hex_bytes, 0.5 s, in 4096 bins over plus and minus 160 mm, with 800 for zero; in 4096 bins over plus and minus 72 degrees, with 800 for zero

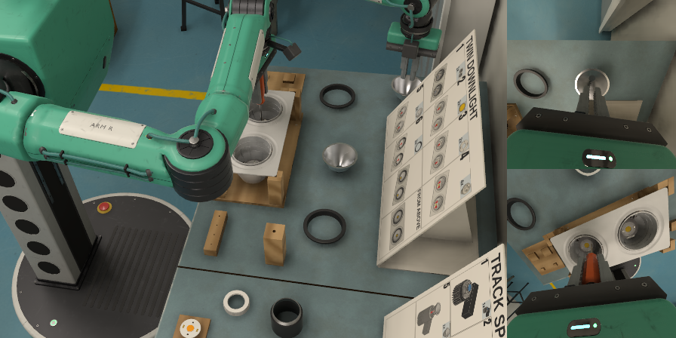R -45 922 1055, 2 100 0, -40 1 -92, 25. L 300 987 1173, 0 100 0, 93 0 -36, 9. Base. Camera 1868, -5 74 67, 100 6 0

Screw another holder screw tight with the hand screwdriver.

8027F98007F68018FBFFF800800800800800800E94800800800
